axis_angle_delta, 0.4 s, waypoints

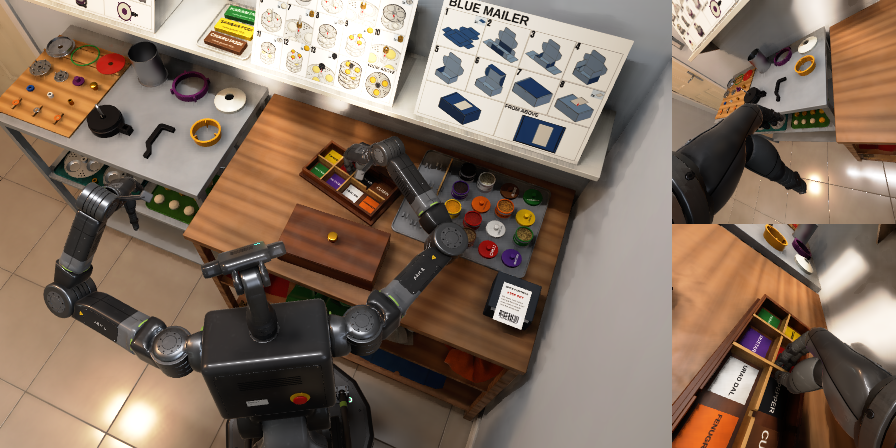R 645 -276 39, 2 3 -100, 75 66 4, 0, tips 14 38 124, 23 53 126, 6 54 125, -10 43 56, -22 41 51. L 479 328 229, 0 0 -100, -100 0 0, 96, tips 15 12 123, 21 -106 124, 4 -106 125, -13 -107 122, -28 -104 102. Base. Camera -338 -150 1471, 49 -3 -87, -11 -99 -3

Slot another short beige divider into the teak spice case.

right position: 0.0 0.0 0.3; gripper: 0.2; thumb: 0.0 -0.1 0.0; index: 0.0 0.1 0.0; middle: 0.0 0.1 0.0; ring: 0.0 -0.1 0.0; little: 0.0 0.0 0.0
left position: 0.0 0.0 0.0
base: 0.0 0.0 0.0
